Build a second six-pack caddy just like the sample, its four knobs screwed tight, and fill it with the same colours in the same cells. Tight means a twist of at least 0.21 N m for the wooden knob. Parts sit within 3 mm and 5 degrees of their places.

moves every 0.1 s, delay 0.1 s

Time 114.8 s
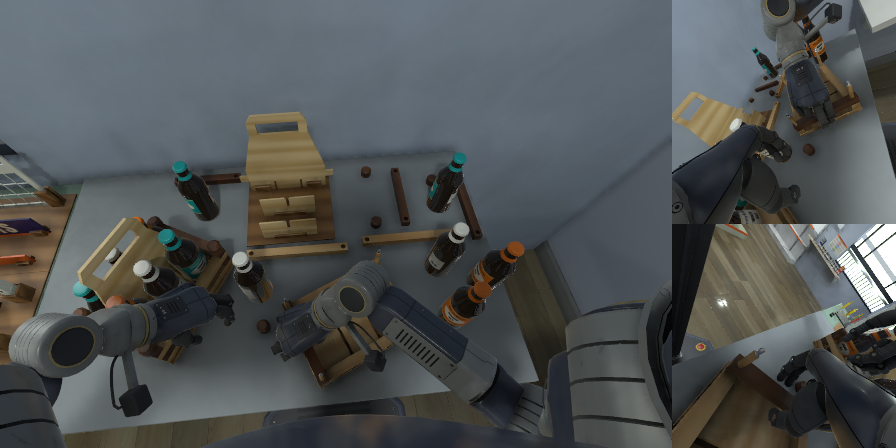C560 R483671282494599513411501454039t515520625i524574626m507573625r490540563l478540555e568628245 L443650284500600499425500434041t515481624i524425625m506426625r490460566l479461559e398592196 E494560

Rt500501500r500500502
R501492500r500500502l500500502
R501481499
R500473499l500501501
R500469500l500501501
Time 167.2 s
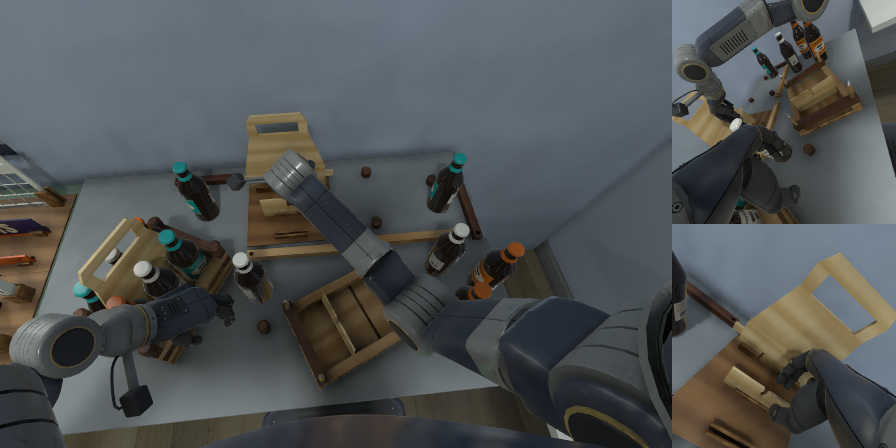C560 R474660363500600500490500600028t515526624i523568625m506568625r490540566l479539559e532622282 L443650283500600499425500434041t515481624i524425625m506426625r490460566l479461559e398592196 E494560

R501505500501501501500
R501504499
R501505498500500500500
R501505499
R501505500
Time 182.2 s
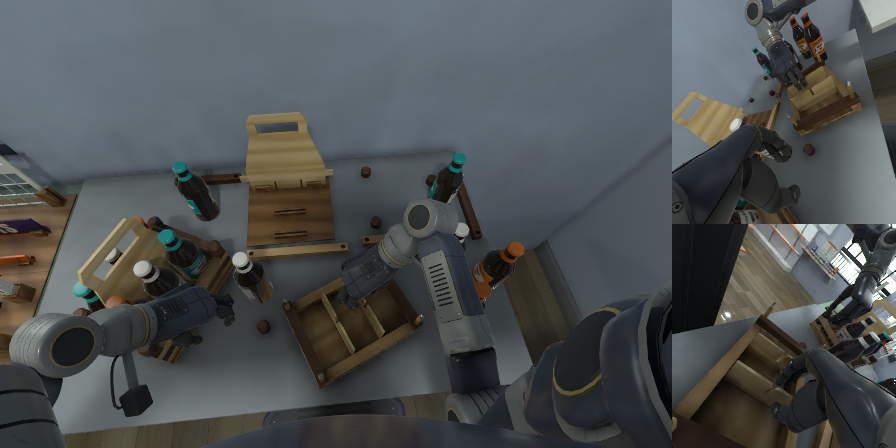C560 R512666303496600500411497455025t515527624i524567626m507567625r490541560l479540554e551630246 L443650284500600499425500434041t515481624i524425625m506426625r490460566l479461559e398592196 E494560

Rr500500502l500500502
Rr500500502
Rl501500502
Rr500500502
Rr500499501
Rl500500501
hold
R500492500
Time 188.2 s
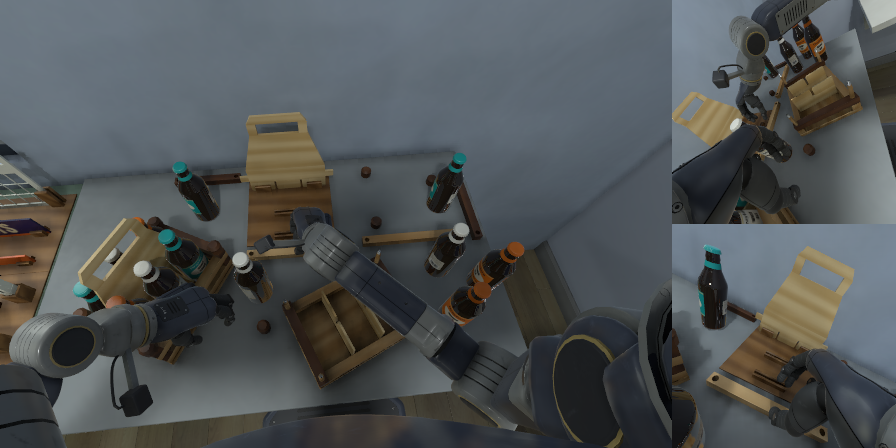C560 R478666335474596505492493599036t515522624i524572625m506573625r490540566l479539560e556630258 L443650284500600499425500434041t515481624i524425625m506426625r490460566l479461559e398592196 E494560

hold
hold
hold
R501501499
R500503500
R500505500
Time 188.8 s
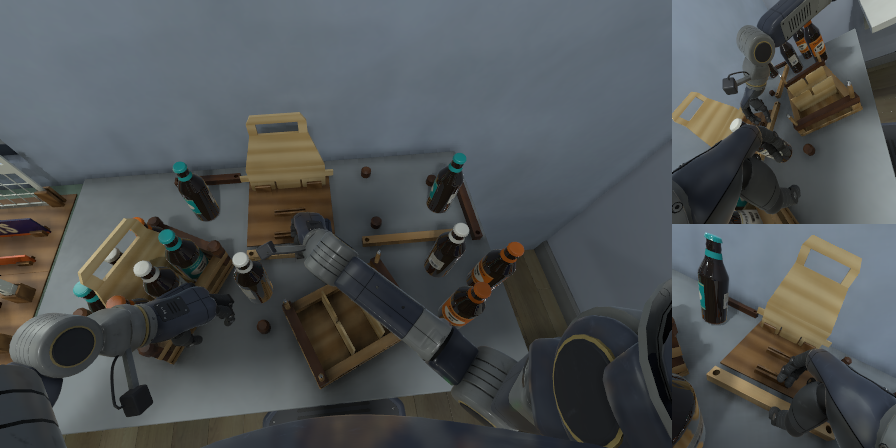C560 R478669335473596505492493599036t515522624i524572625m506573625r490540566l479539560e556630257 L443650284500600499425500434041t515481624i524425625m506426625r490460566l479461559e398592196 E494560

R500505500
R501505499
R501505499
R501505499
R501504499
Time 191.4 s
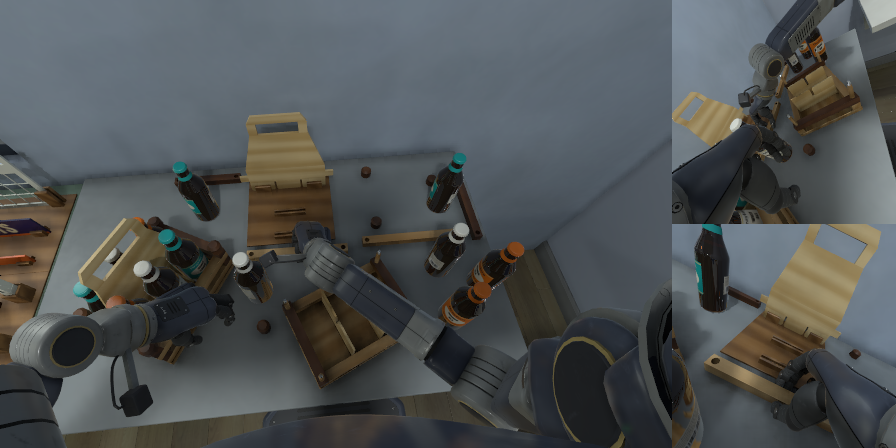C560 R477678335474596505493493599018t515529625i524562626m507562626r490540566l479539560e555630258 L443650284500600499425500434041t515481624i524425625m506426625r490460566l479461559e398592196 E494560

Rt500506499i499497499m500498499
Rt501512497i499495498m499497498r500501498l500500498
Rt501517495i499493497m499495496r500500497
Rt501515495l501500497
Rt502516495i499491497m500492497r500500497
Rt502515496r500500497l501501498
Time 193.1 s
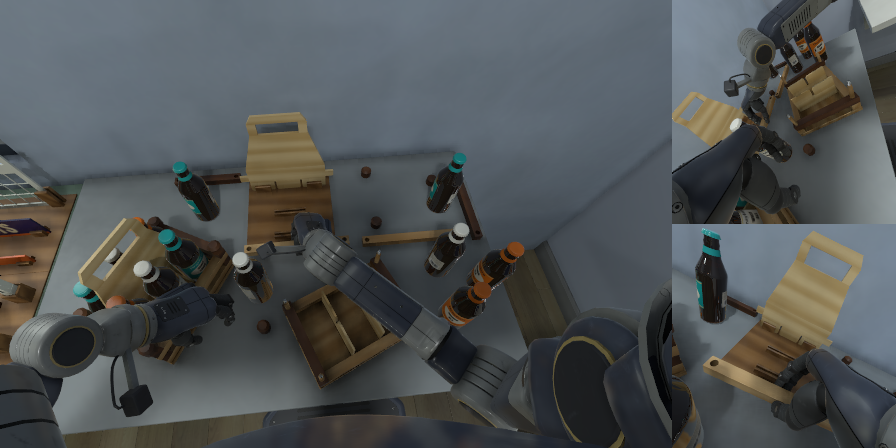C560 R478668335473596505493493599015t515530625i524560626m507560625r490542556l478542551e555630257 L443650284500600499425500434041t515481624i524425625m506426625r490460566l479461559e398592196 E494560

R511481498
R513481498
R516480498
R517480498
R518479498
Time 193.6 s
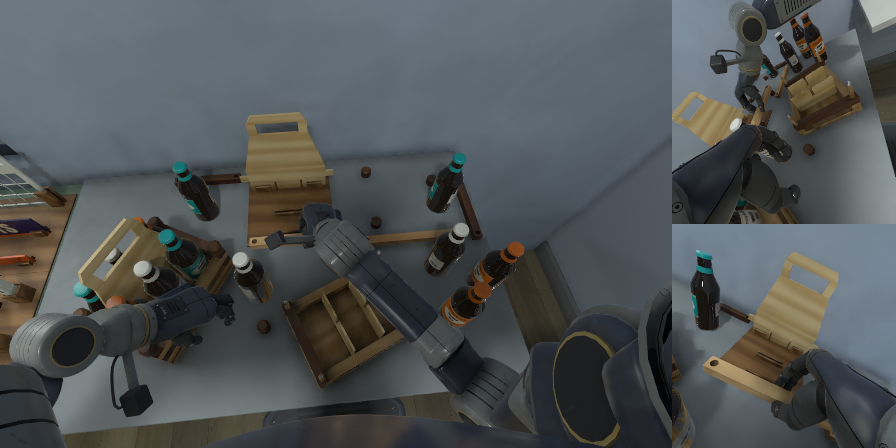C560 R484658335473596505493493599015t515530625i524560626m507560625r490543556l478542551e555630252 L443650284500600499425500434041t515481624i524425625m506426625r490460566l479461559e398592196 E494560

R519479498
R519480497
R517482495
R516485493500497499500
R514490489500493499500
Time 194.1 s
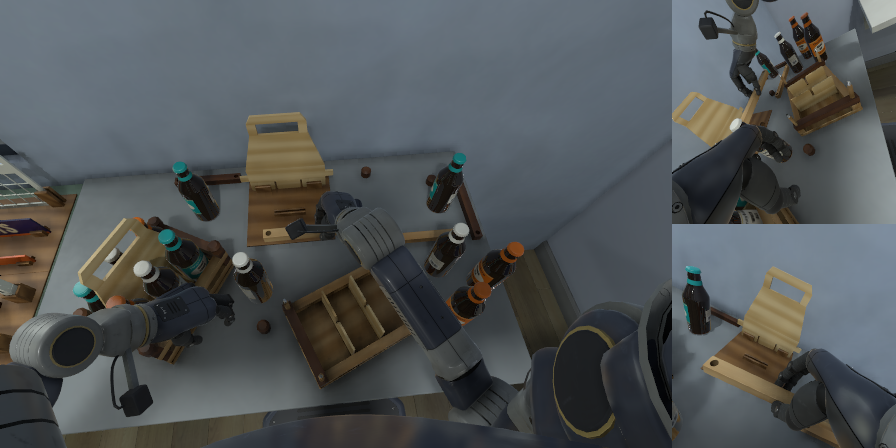C560 R493647333473596505493493599015t515530625i524560626m507560625r490543556l478542551e553630246 L443650284500600499425500434041t515481624i524425625m506426625r490460566l479461559e398592196 E494560

R511494485499490500500
R508497483499489500500
R507499482500489500500
R507500483500489500500
R506500483499490500500e490496484
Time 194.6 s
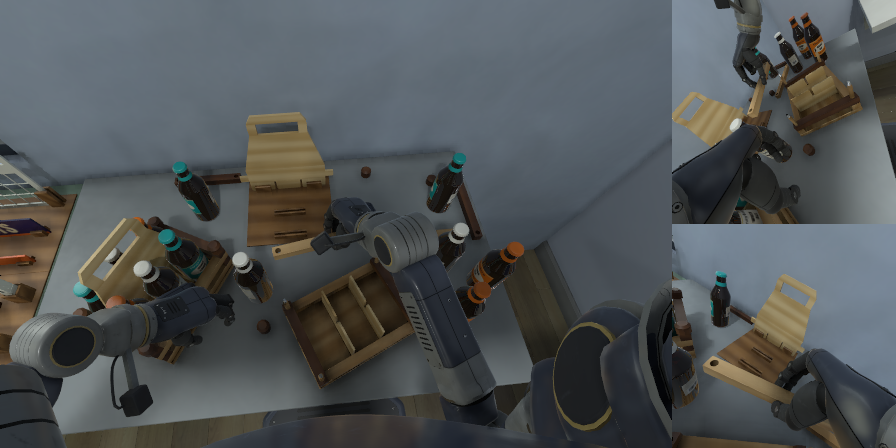C560 R499644325474596499473494596015t515530625i524560626m507560625r490543556l478542551e548628234 L443650284500600499425500434041t515481624i524425625m506426625r490460566l479461559e398592196 E494560

R505500484499490500500
R504501486499490500500
R502503487500491500500
R501505488500493500500
R499507488
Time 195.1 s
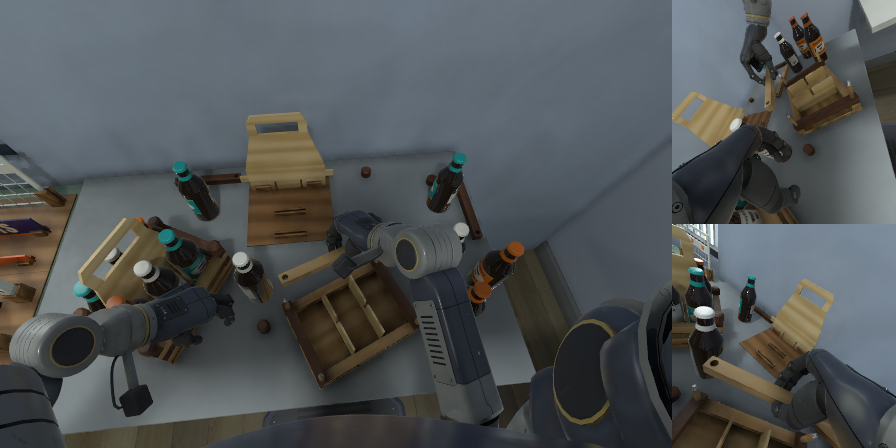C560 R501645317474596494456494590015t515530625i524560626m507560625r490543556l478542551e544626227 L443650284500600499425500434041t515481624i524425625m506426625r490460566l479461559e398592196 E494560

R498509489
R496511490
R495510493
R497505496
hold
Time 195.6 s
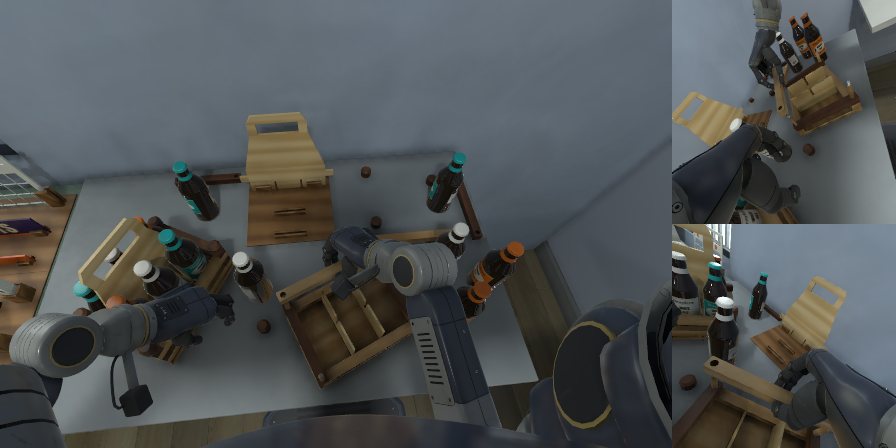C560 R499650312475596493455495589015t515530625i524560626m507560625r490543556l478542551e543624221 L443650284500600499425500434041t515481624i524425625m506426625r490460566l479461559e398592196 E494560

hold
R501500500
R501500500499500500500
R500501500
R500501501
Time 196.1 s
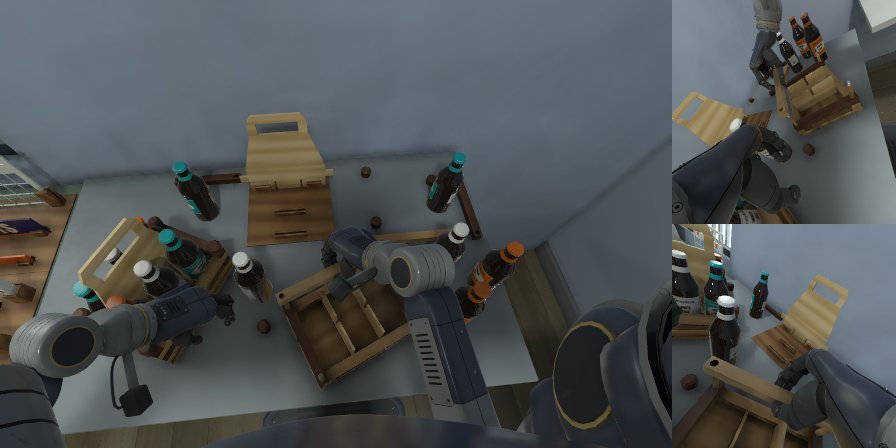C560 R498651312475596492455496589015t515530625i524560626m507560625r490543556l478542551e543624222 L443650284500600499425500434041t515481624i524425625m506426625r490460566l479461559e398592196 E494560

R501502501
R501502500
R501503499
R501503499
R501503499
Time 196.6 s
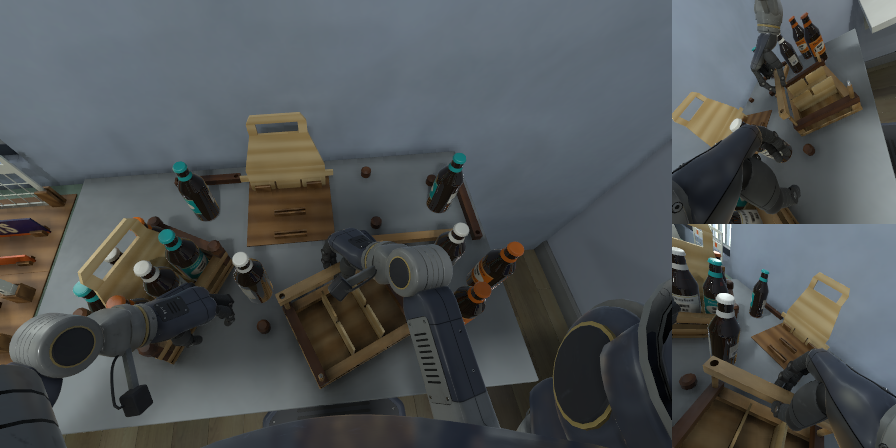C560 R498652312475596492455495589015t515530625i524560626m507560625r490543556l478542551e543624222 L443650284500600499425500434041t515481624i524425625m506426625r490460566l479461559e398592196 E494560

R501502499t503516495m499493497
R500502499
R500504500
R501505500
R501505499
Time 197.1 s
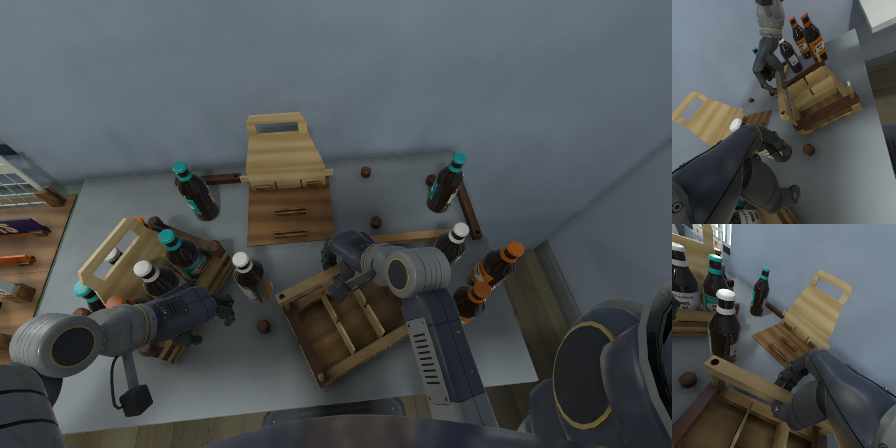C560 R498654312475596492455496589015t515530624i524560626m506560625r490543556l478542551e543624221 L443650284500600499425500434041t515481624i524425625m506426625r490460566l479461559e398592196 E494560

R501505499
R501505499
R501505500
R501506500
R501506500
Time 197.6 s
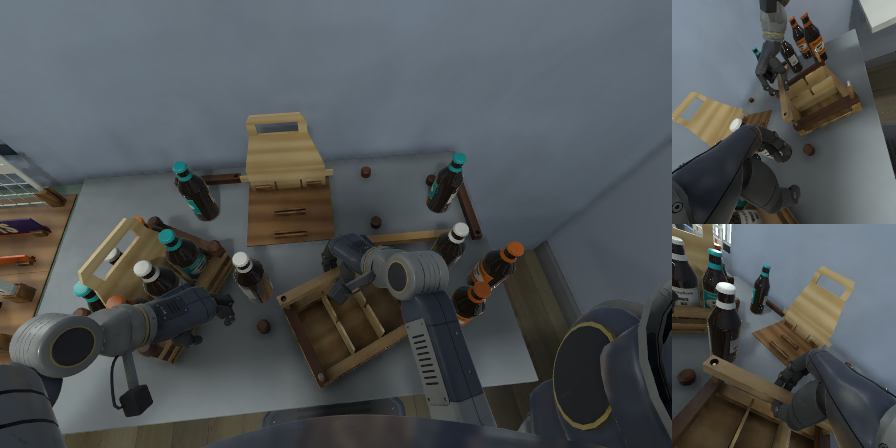C560 R498658312475596492455496589015t515530624i524560626m506560625r490543556l478542551e542623220 L443650284500600499425500434041t515481624i524425625m506426625r490460566l479461559e398592196 E494560

R500505499
R500505499
R501505499
R501505499
R501505500
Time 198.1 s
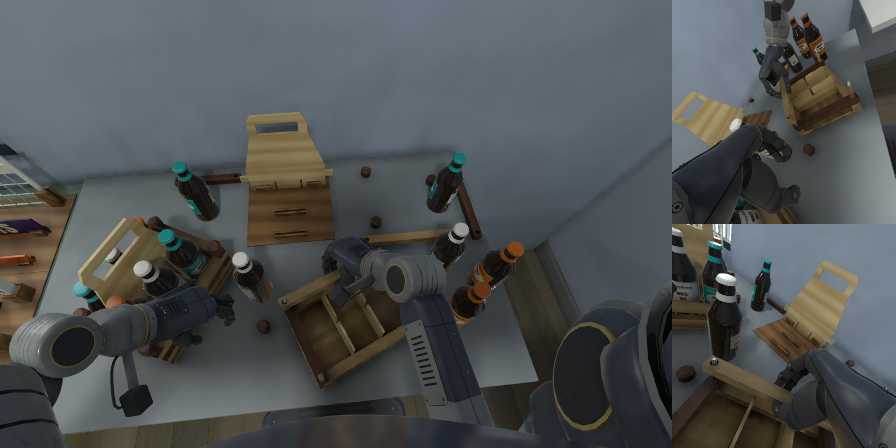C560 R498661312475596492455496589015t515530624i523560626m506560625r490543556l478542551e542623220 L443650284500600499425500434041t515481624i524425625m506426625r490460566l479461559e398592196 E494560

R501505500
R501505500
R501506500
R501506500
R501505500
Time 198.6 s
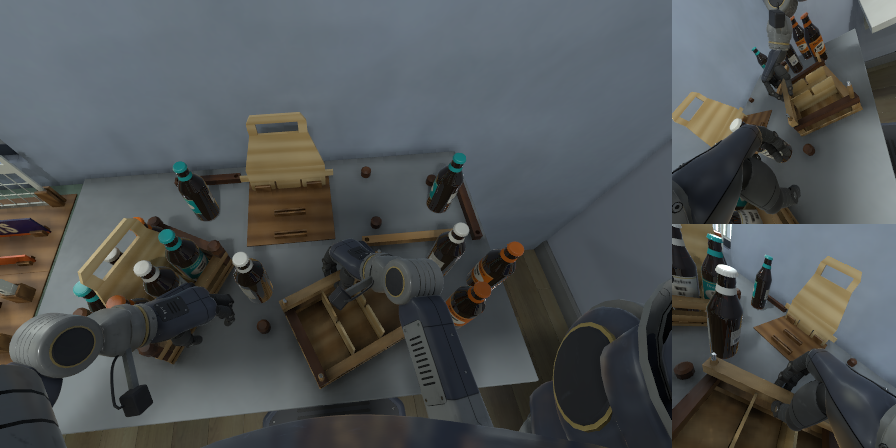C560 R498664313475596492455495589015t515530624i523560626m506560625r490543556l478542551e542623219 L443650284500600499425500434041t515481624i524425625m506426625r490460566l479461559e398592196 E494560

R501505500
R501505499
R501504499
R501504498
R501499499
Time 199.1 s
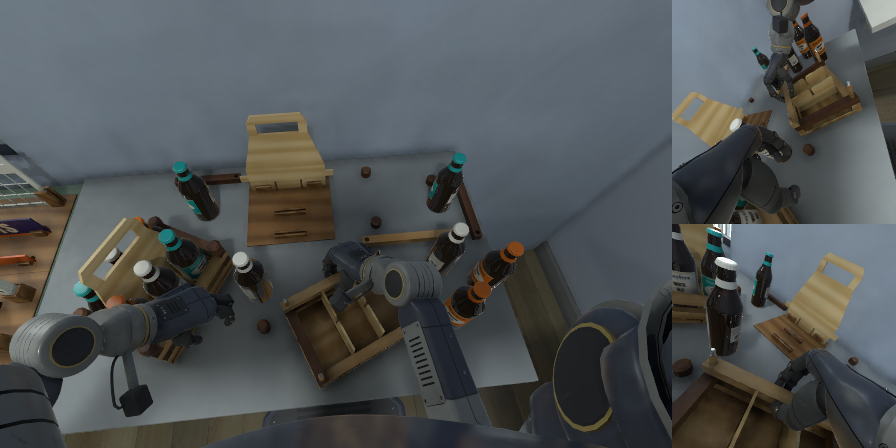C560 R499666313475596493455495589015t515530624i524560626m506560625r490543556l478542551e542623219 L443650284500600499425500434041t515481624i524425625m506426625r490460566l479461559e398592196 E494560

hold
R500500500
hold
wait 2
Rt501510498i499495499m500496499
Rt500502500i500499500m500499500
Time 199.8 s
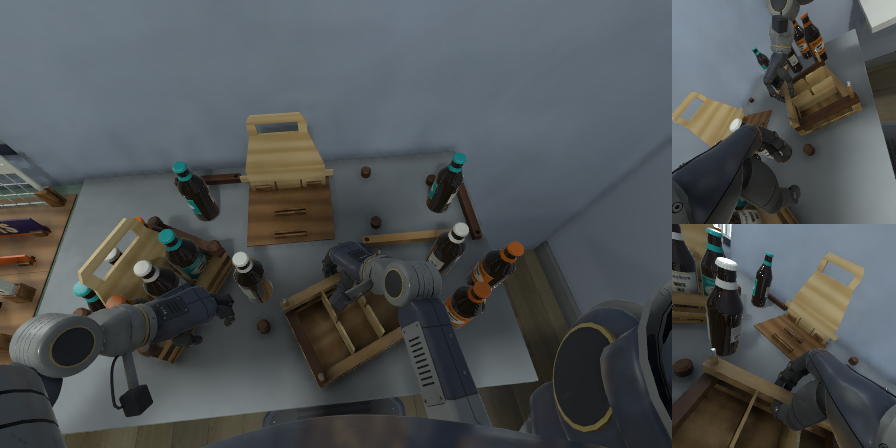C560 R498665312475596492455495589015t515530624i524560626m506560625r490543556l478542551e542623219 L443650284500600499425500434041t515481624i524425625m506426625r490460566l479461559e398592196 E494560

Rt500499500i500501500m500501500
Rt500498500i500503500m500503500
Rt500497500i500504500m500504500
Rt500494500i500508500m500507500r500499501l500499501
Rt500493499i500510499m500509499r500499502
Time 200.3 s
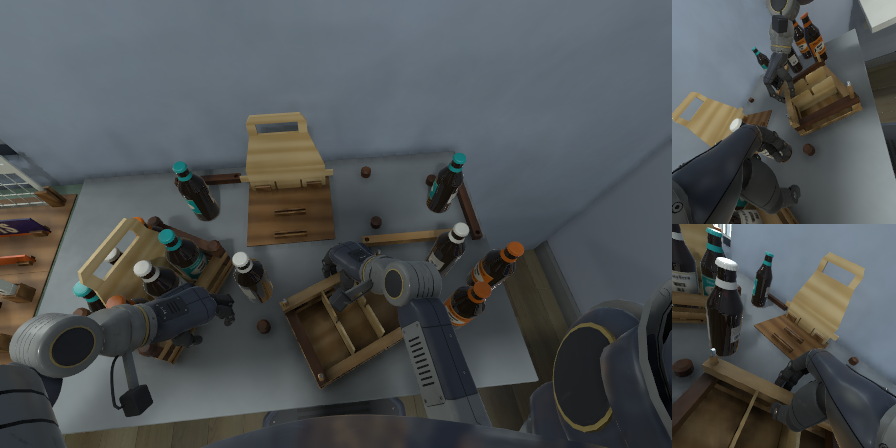C560 R498665312475596492455495589021t515527625i524563626m506564626r490543556l478542551e542623219 L443650284500600499425500434041t515481624i524425625m506426625r490460566l479461559e398592196 E494560

Rt500495499r500498506l501498505
Rt500498500m500504500r500499504l501499504
Ri500501500r500497504l501498504
Rr500499505l500500504
Rl500500504
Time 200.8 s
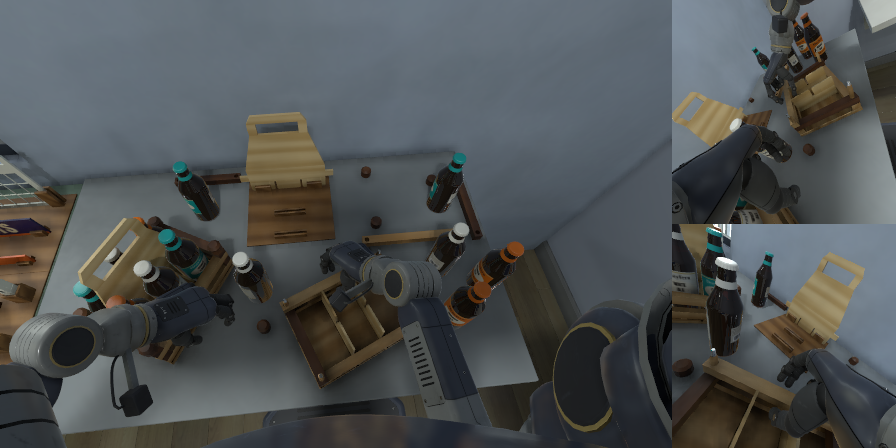C560 R498665312475596492455495589037t514521624i524573625m506573625r490541561l479539556e542623219 L443650284500600499425500434041t515481624i524425625m506426625r490460566l479461559e398592196 E494560

Rr500501503l500500502
Rl500500501
Rr500500501
R501496500
R500486499
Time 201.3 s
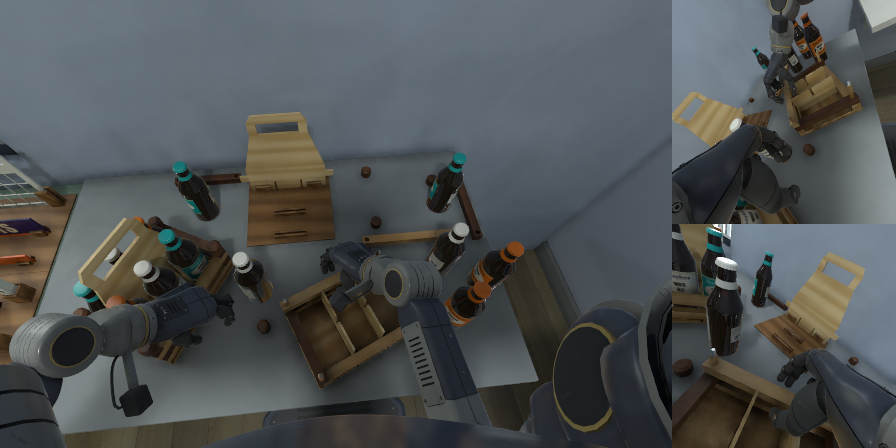C560 R498665312475596492455496589037t515521625i524573625m506573625r490540566l479539559e542623219 L443650284500600499425500434041t515481624i524425625m506426625r490460566l479461559e398592196 E494560

R500477500500499500500
R501475500
R504477503500500499500
R507480507500501497500
R512483512501503495500
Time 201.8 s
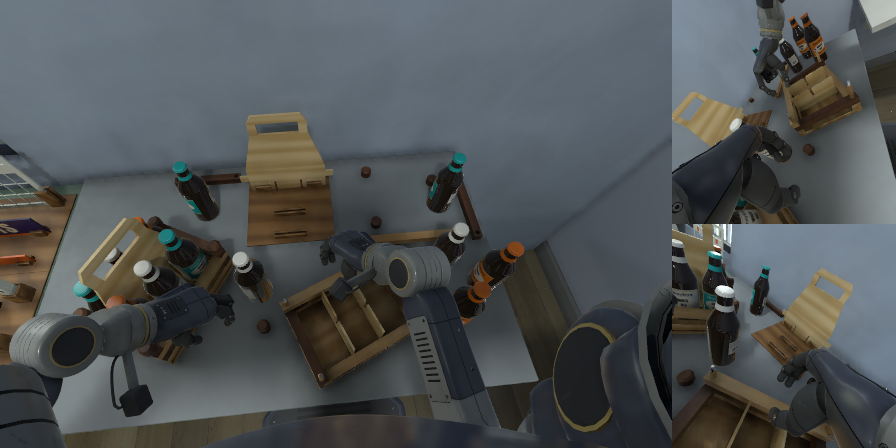C560 R500653314477597492455496589037t515521625i524573625m506573625r490540566l479539559e544625224 L443650284500600499425500434041t515481624i524425625m506426625r490460566l479461559e398592196 E494560

R517488517502505493500
R521492521502506491500
R524494524503506490500
R526494525503506489500
R527494525503507488500
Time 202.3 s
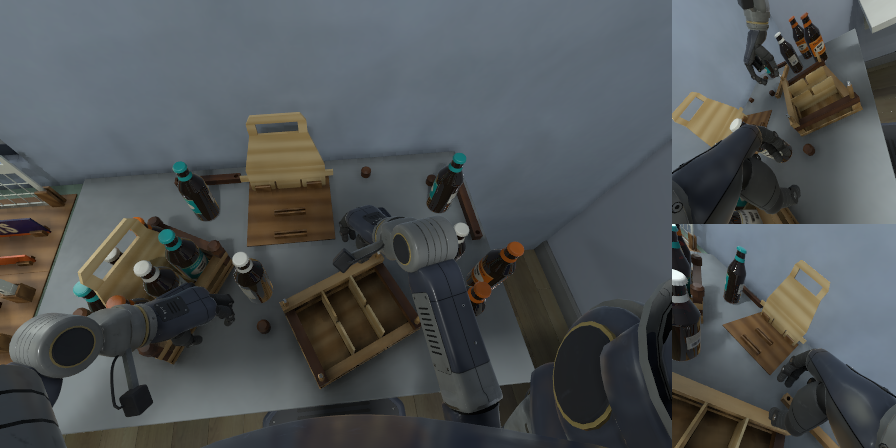C560 R510648325491600498463499593037t515521625i524573625m506573625r490540566l479539559e547628233 L443650284500600499425500434041t515481624i524425625m506426625r490460566l479461559e398592196 E494560

R527496525503507488500
R527498524503507488500
R528501522503507489500
R529506519502507491500
R529511515502507492500
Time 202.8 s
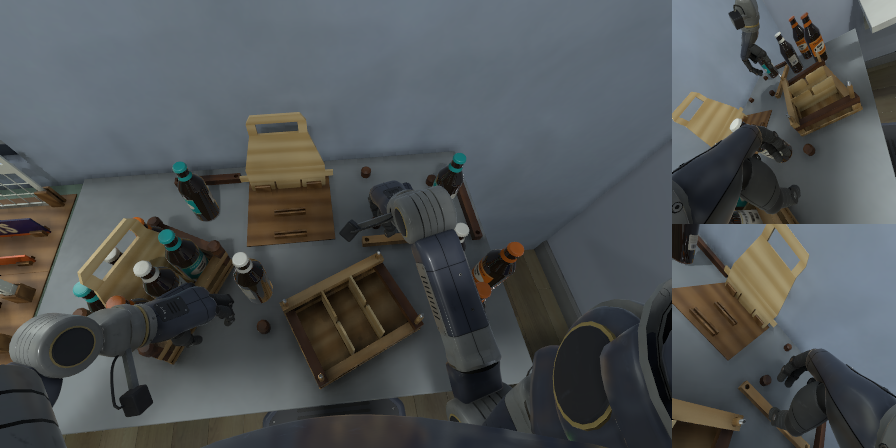C560 R528648339514599502477501597037t515521625i524573625m506573625r490540566l479539559e552630247 L443650284500600499425500434041t515481624i524425625m506426625r490460566l479461559e398592196 E494560

R529515510502507494500
R527518506501506495500
R524519505501506495500
R519520504501505495500
R515521503501503497500
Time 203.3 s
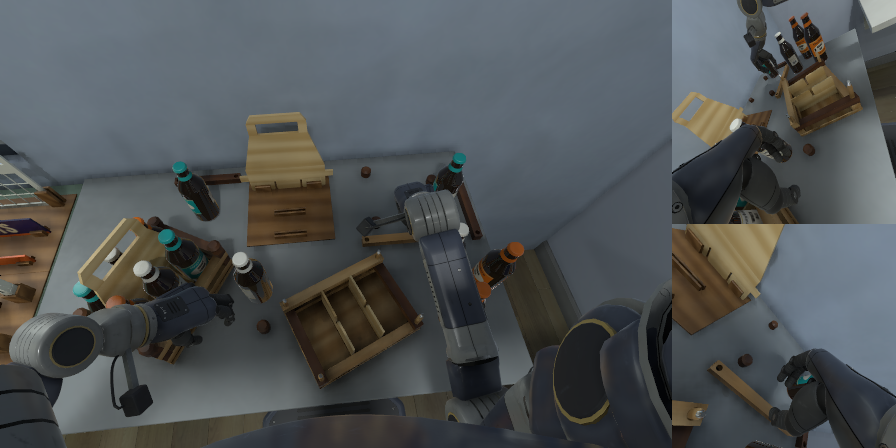C560 R541658343525597502489501599037t515521625i524573625m506573625r490540566l479539559e551630245 L443650284500600499425500434041t515481624i524425625m506426625r490460566l479461559e398592196 E494560

R510522502
R504523501
R501520500
R500511499
hold
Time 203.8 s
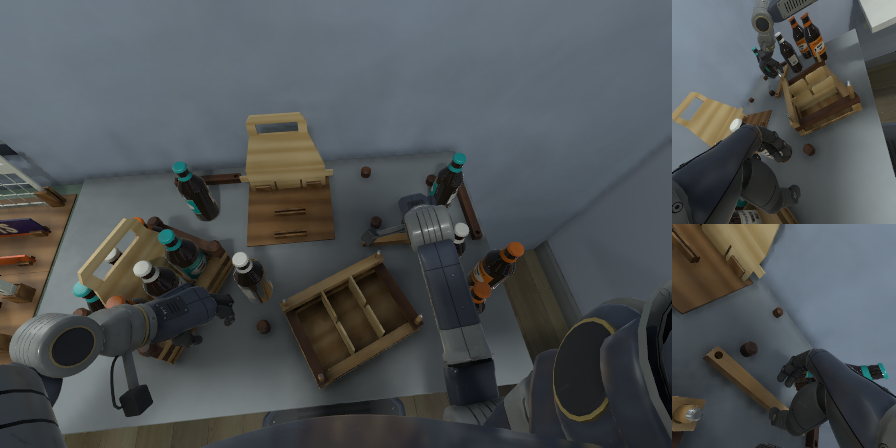C560 R544668344526597502490501599037t515521625i524573625m506573625r490540566l479539559e549630242 L443650284500600499425500434041t515481624i524425625m506426625r490460566l479461559e398592196 E494560

hold
hold
R500501499
R501504499
R501505499500501500500
R501505499
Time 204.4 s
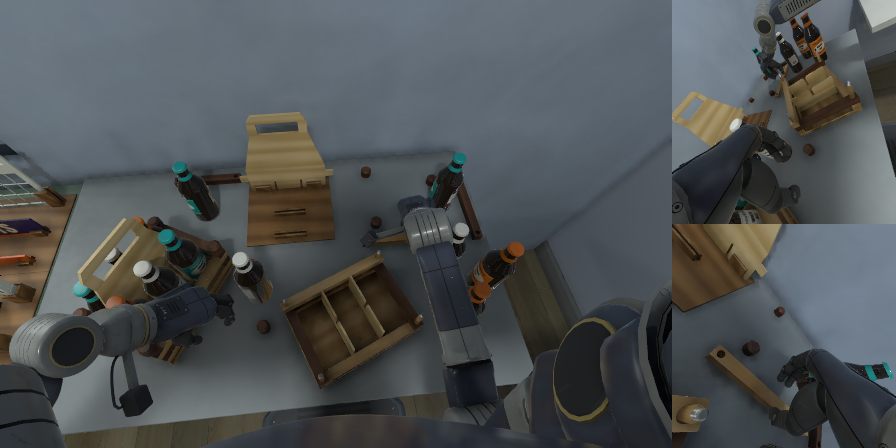C560 R544670344526597502490501599037t515521625i524573625m506573625r490540566l479539559e549630242 L443650284500600499425500434041t515481624i524425625m506426625r490460566l479461559e398592196 E494560

R500505499
R501505499
R501505499
R501506499
R501506499
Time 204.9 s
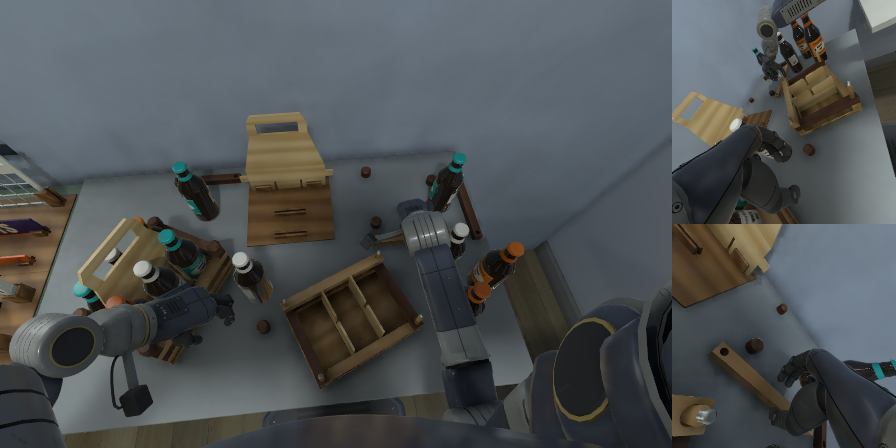C560 R544673344526597502491501600037t515521625i524573625m506573625r490540566l479539559e549630241 L443650284500600499425500434041t515481624i524425625m506426625r490460566l479461559e398592196 E494560

R501505499501500500500
R501505499
R501506499
R501505499
R501505499
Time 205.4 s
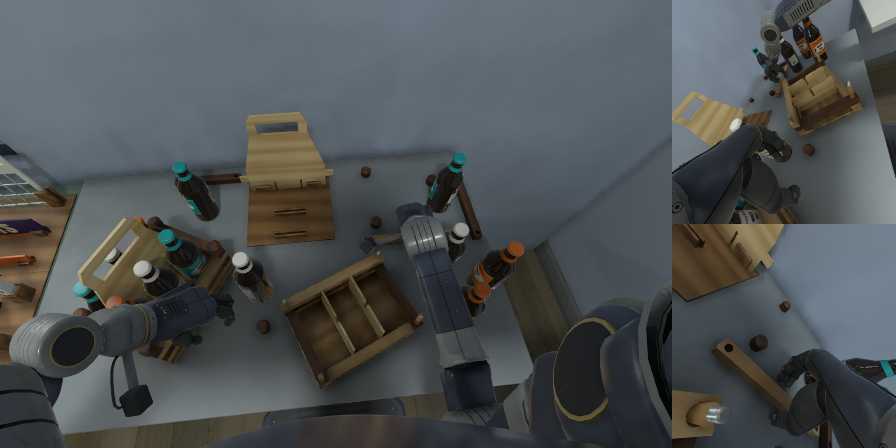C560 R544676344526597502491500600037t515521625i524573625m506573625r490540566l479539559e548630241 L443650284500600499425500434041t515481624i524425625m506426625r490460566l479461559e398592196 E494560

R501505499
R501505499
hold
hold
hold
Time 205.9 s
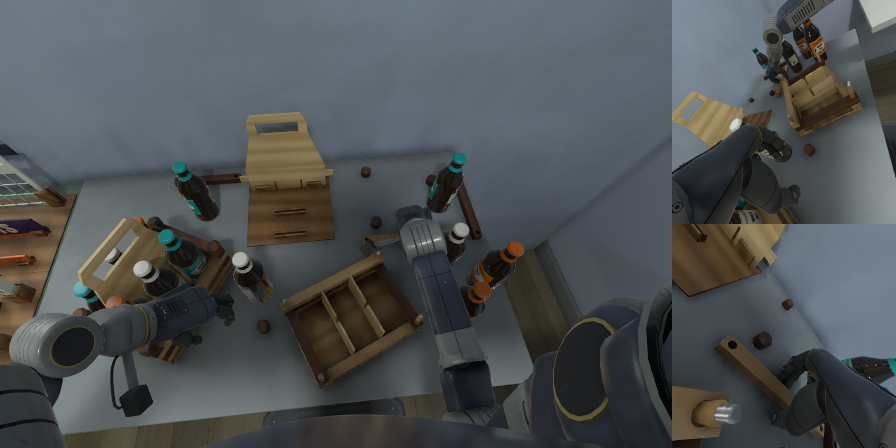C560 R544678344526597502491500600037t515521625i524573625m506573625r490540566l479539559e548630240 L443650284500600499425500434041t515481624i524425625m506426625r490460566l479461559e398592196 E494560

Rt500506500i500495500m500495500
hold
Ri500495500m500495500
Rt500505500i500495500m500495500
Rt500505500i500495500m500495500
Rt500505500i500495500m500495500
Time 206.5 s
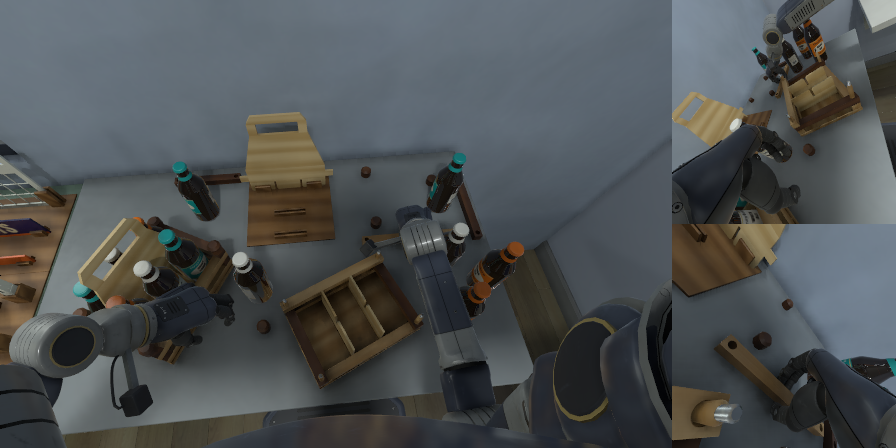C560 R544678344526597502491500600022t515528625i524566625m506566626r490540566l479539559e548630240 L443650284500600499425500434041t515481624i524425625m506426625r490460566l479461559e398592196 E494560

Rt500505500i500495500m500494500
Rt500501500i500499500m500499500
Rt501506498i500498499m500498498r500500499
Rt501512496i499496498m500496497r500500497l500500497
Rt502516495i499493498m500493497l501500497
Rt501514496r500500497
Rr500500497l501501498
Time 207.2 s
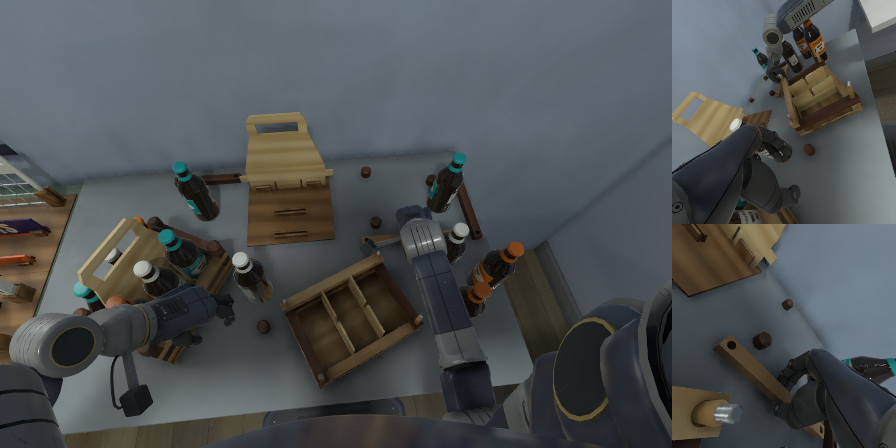C560 R544678344526597502491500600016t515532624i524563625m506563625r490540564l479539557e548630240 L443650284500600499425500434041t515481624i524425625m506426625r490460566l479461559e398592196 E494560

Rl501500498
Rr500500497l500500498
Rr500500497l500500498
hold
R501497499r500501497l500501498
R501489499
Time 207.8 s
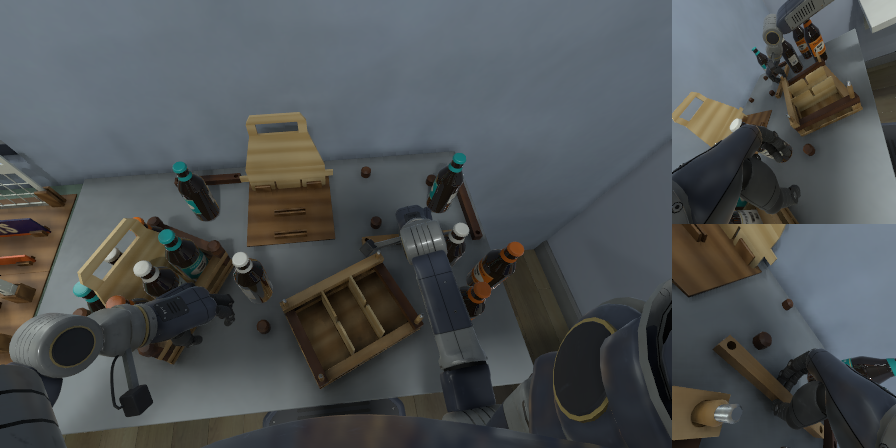C560 R544678344526597502491500600015t515532624i524562625m507562625r491540559l479540553e548630240 L443650284500600499425500434041t515481624i524425625m506426625r490460566l479461559e398592196 E494560

R500482500
R500479500r499501499l500501499
R500478499
R499478499
R498478500r500502499
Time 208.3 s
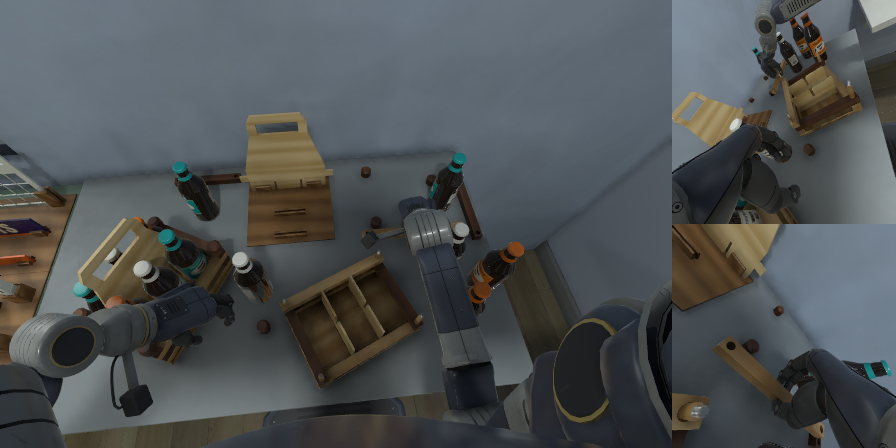C560 R544668344526597503491500600015t515532624i524562625m507562625r490542557l478541551e549630241 L443650284500600499425500434041t515481624i524425625m506426625r490460566l479461559e398592196 E494560

R497477499
R496477499
R496476499
R495475499
R494475499
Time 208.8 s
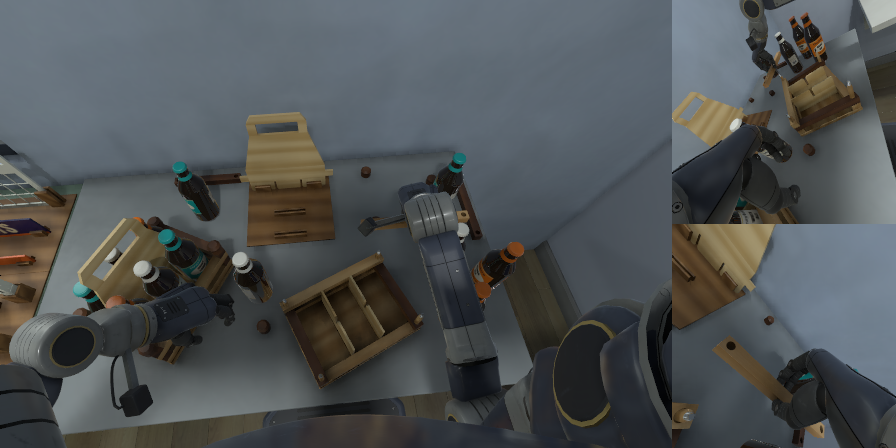C560 R541654344526597503491500600015t515532624i524562625m507562625r490543556l478541551e551630246 L443650284500600499425500434041t515481624i524425625m506426625r490460566l479461559e398592196 E494560

R492476499
R488480497
R484485495
R479491493
R475495491
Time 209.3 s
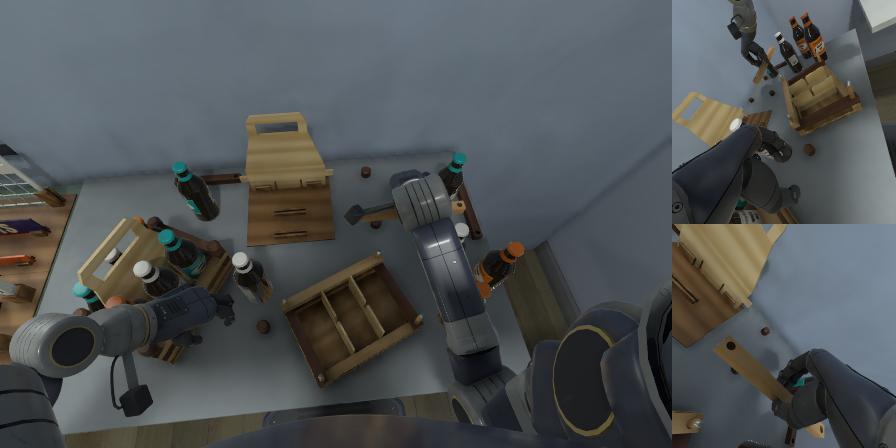C560 R533645342526597503491500600015t515532624i524562625m507562625r490543556l478541551e554630253 L443650284500600499425500434041t515481624i524425625m506426625r490460566l479461559e398592196 E494560

R472497490
R471499489e505499513
R470499489
R471498489
R470498487
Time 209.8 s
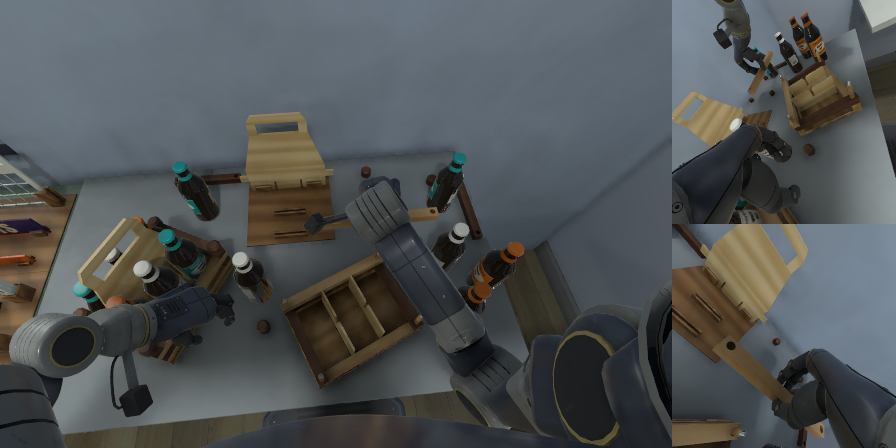C560 R519644337526597503491500600015t515532624i524562625m507562625r490543556l478541551e555630258 L443650284500600499425500434041t515481624i524425625m506426625r490460566l479461559e398592196 E494560

R475498485
R482498480500498500500
R488499474500497500500
R496500469500496500500
R500500467500496500500
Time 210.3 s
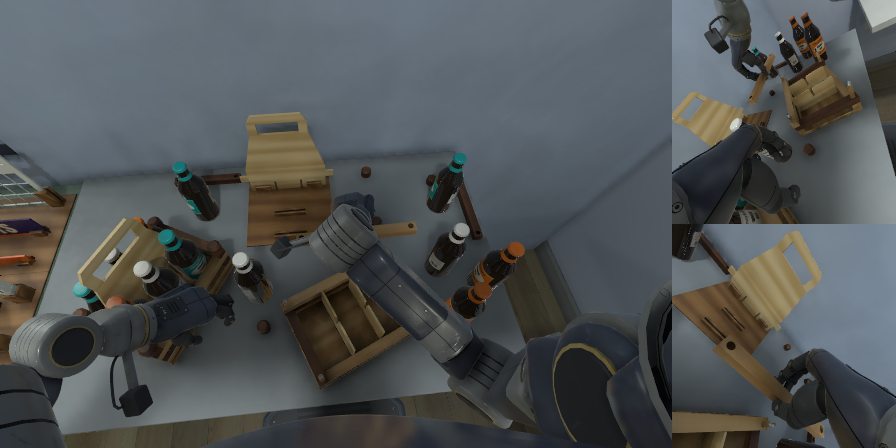C560 R508644327526596504488500599015t515532624i524562625m507562625r490543556l478541551e555630260 L443650283500600499425500434041t515481624i524425625m506426625r490460566l479461559e398592196 E494560

R502499467500496500500
R502499468500496500500
R503500469500496500500
R503501469500496500500
R504500470499495500500
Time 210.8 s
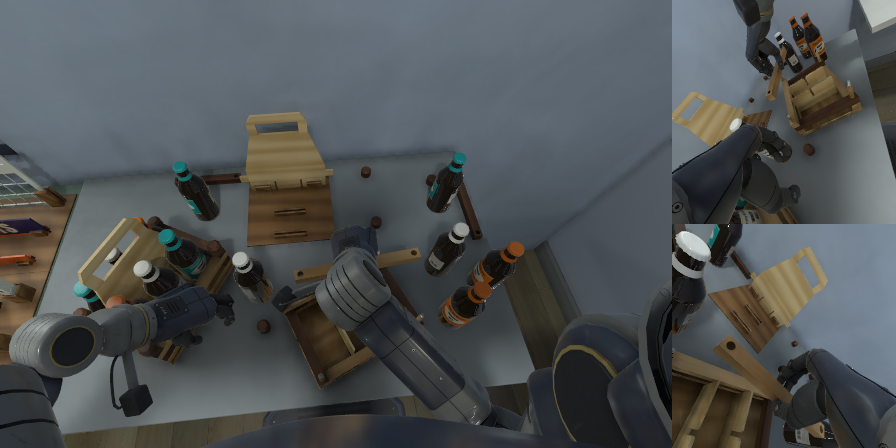C560 R508644308526597506479500598015t515532624i524562625m507562625r490543556l478541551e554628233 L443650284500600499425500434041t515481624i524425625m506426625r490460566l479461559e398592196 E494560

R505500471499495500500
R505501472500494500500
R506502473500493500500
R507502474500492500500
R508502476500492500500
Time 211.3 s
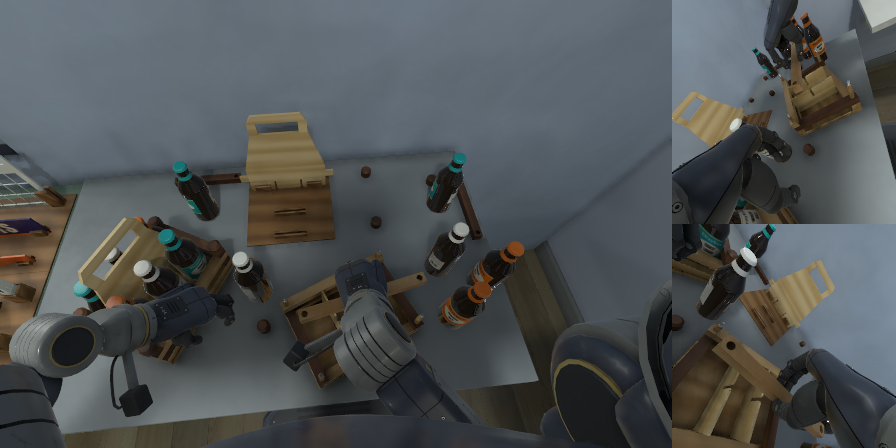C560 R511644294525597508469500595015t515532624i524562625m507562625r490543556l478541551e559621216 L443650284500600499425500434041t515481624i524425625m506426625r490460566l479461559e398592196 E494560

R508501477500493500500
R507501478500494500500
R507502480500494500500
R507503481500494500500
R506505483500494500500
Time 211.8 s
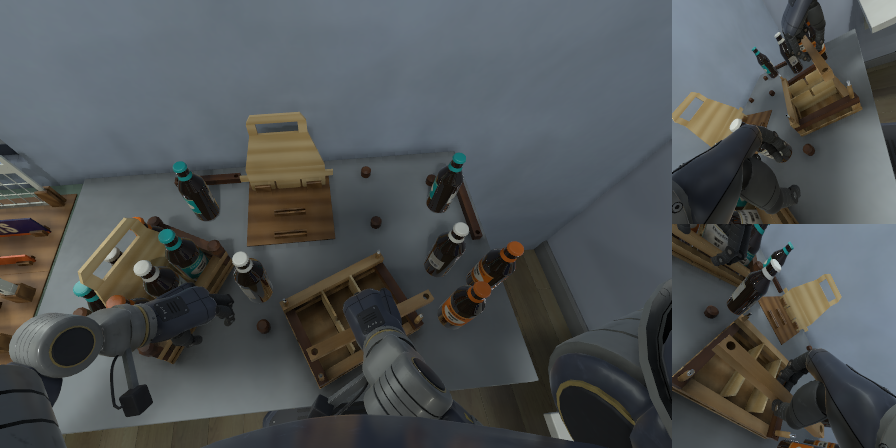C560 R514645283523597511456500590015t515532624i524562625m507562625r490543556l478541551e571609203 L443650284500600499425500434041t515481624i524425625m506426625r490460566l479461559e398592197 E494560

R505508487500496500500
R503512492500498500500
R502513496
R501508498
hold
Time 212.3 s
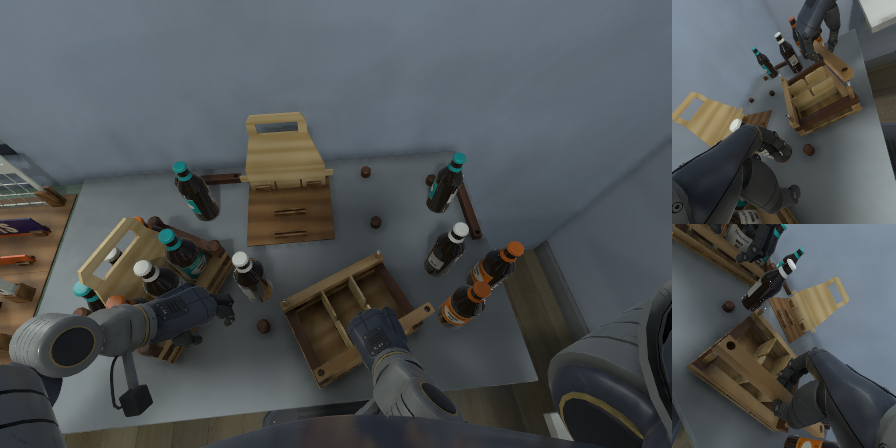C560 R516651278523596513452500588015t515532624i524562625m507562625r490543556l478541551e579601199 L443650284500600499425500434041t515481624i524425625m506426625r490460566l479461559e398592197 E494560

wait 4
R500500501
hold
hold
R500500500
hold
hold
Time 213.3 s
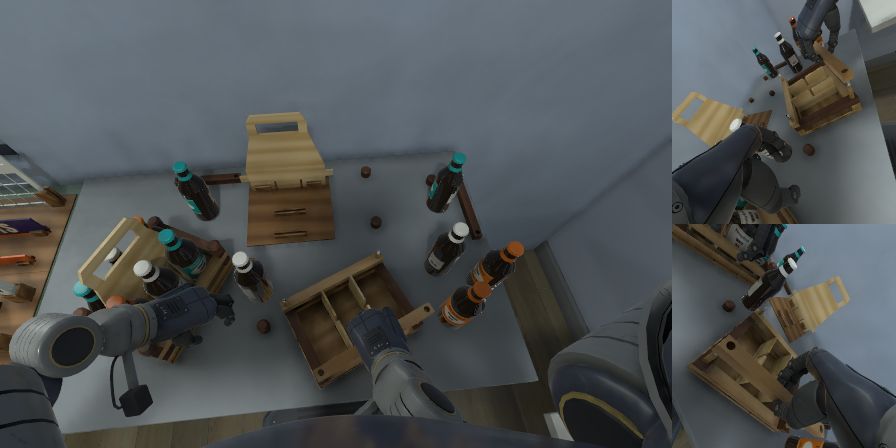C560 R516651278523596513452500588015t515532624i524562625m507562625r490543556l478541551e578602200 L443650284500600499425500434041t515481624i524425625m506426625r490460566l479461559e398592197 E494560

R500501499
R499502499500500501500
R499502499
R499502499500501501500
Rt502513496i499492498
hold
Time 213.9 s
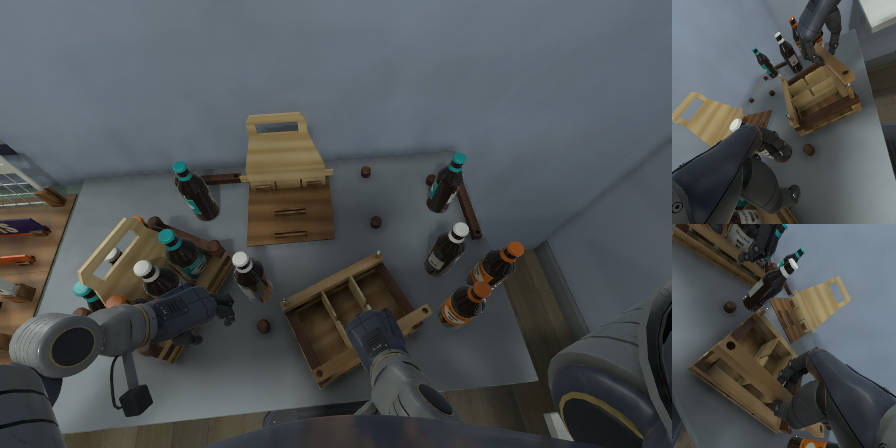C560 R515652277522597513452499588015t515532624i524562625m507562625r490543556l478541551e578602199 L443650284500600499425500434041t515481624i524425625m506426625r490460566l479461559e398592197 E494560

hold
hold
R501500500501500500500
R502501500
R501502500
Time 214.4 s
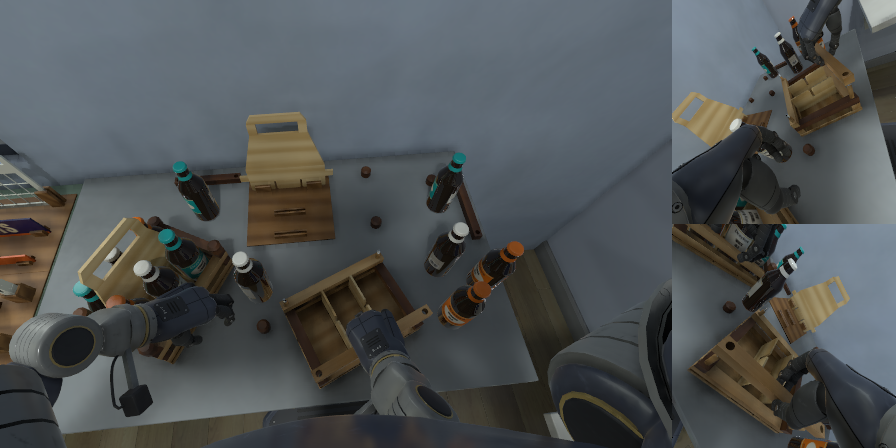C560 R515652277522597513453499588015t515532624i524562626m507562625r490543556l478541551e579601199 L443650284500600499425500434041t515481624i524425625m506426625r490460566l479461559e398592197 E494560

R500503500
R500503500
R501503500
R501502500
R501502499
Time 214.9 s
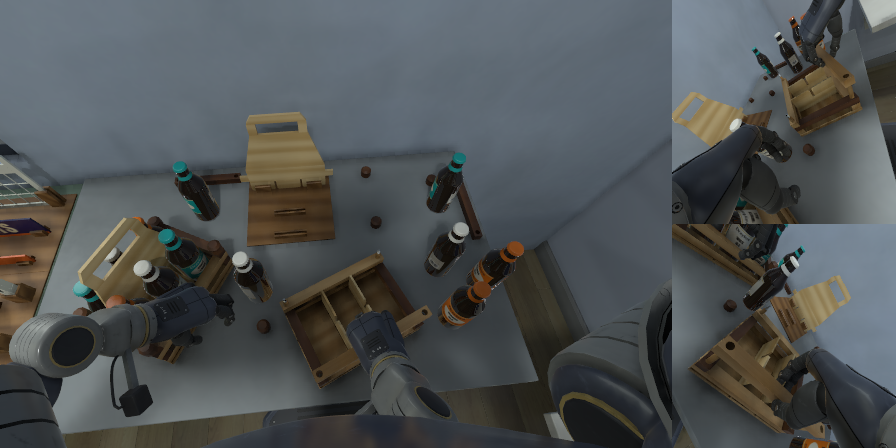C560 R515653277522597513452498588015t515532624i524562626m507562625r490543556l478541551e579601199 L443650284500600499425500434041t515481624i524425625m506426625r490460566l479461559e398592197 E494560

R501503499
R501504500
R501504501
R500504500
R500505500
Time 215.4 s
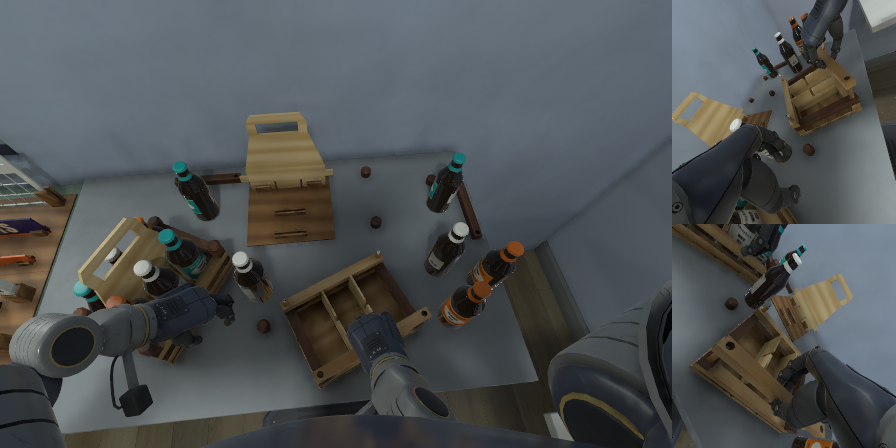C560 R515655277522597513453499588015t515532624i524562626m507562625r490543556l478541551e579601199 L443650284500600499425500434041t515481624i524425625m506426625r490460566l479461559e398592197 E494560

R501506500
R501506500
R500505500
R500505500
R501506500
